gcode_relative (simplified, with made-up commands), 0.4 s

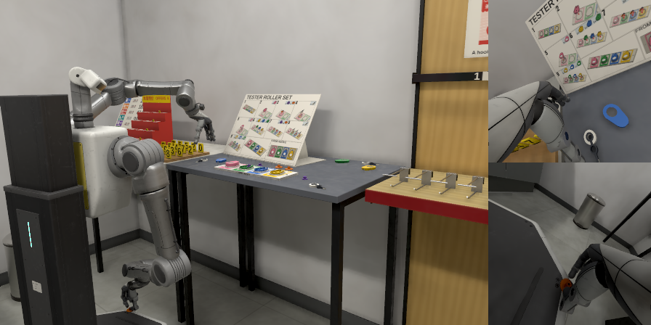R 254 91 265, -10 1 -99, 17 98 0, 9, tips 17 32 122, 18 69 123, 7 47 80, -11 43 71. L 674 -40 948, 0 0 -100, -100 0 0, 104, tips 9 10 133, 25 -112 135, 7 -113 135, -11 -113 131. Base. Camera -803 -1137 1196, 84 50 -19, 51 -86 -3

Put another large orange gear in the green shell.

T1 G91 G1 X0.1 Y-0.1 Z-2.0 A0.0 B0.0 C0.0 S9.1
T1 M100 (thumb) 0.0 1.6 0.0
T1 M100 (index) 0.1 -1.5 0.1
